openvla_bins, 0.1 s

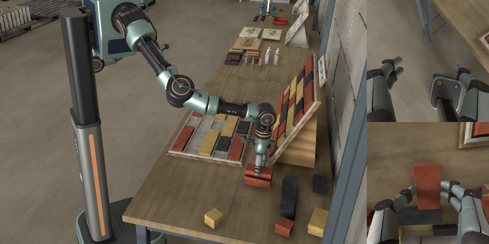R 291 180 1478, -1 88 48, 33 -45 83, 44, tips 0 -30 144, 12 31 146, -12 31 146. L -110 -297 2175, 30 66 69, 55 47 -69, 102, tips 0 60 146, 12 -59 147, -12 -59 147. Base. Camera 1791, 0 -88 -48

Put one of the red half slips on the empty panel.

122 122 129 128 128 128 58 128 128 128 128 128 128 128 128 128 128 128 128 128 128 128 206 128 128 128 128 128 128 128 128 128 128 128 128
